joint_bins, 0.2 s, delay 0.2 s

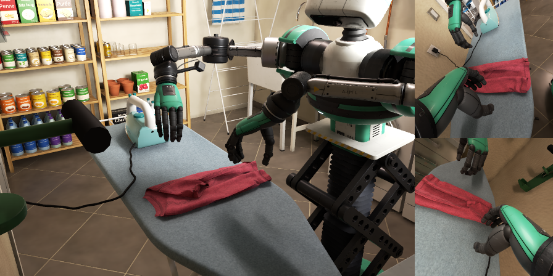R joints 99 50 -86 88 112 -63 -39, 561 -148 1000, 4 0 -100, 32 95 1, 51, tips 15 14 124, 21 79 126, 4 80 125, -12 81 122, -28 83 109. L joints 110 56 -99 116 97 -52 1, 460 82 989, -2 1 -100, -52 85 1, 50, tips 15 -14 124, 21 -79 125, 4 -80 125, -13 -80 122, -28 -82 110. Torso joints 237. Base. Camera 963 750 1388, -45 -80 -38, -87 50 -2

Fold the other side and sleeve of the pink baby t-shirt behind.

125 115 130 119 124 132 120 165 128 126 128 128 130 128 128 130 128 128 130 128 128 131 128 125 122 129 129 130 128 121 155 128 129 128 128 127 128 128 127 128 128 127 128 128 127 128 128 128 128 128
